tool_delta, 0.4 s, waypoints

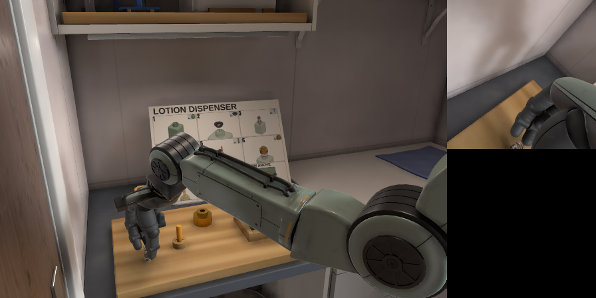R -165 435 619, 0 100 0, -58 0 81, 24, tips 20 34 149, 31 78 150, 8 78 150, -13 48 80. Base. Camera 497, 0 34 94, 100 1 0

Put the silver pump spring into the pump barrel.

R499500500500500500496t500504500i500497500m500497500r500500500 B500500500
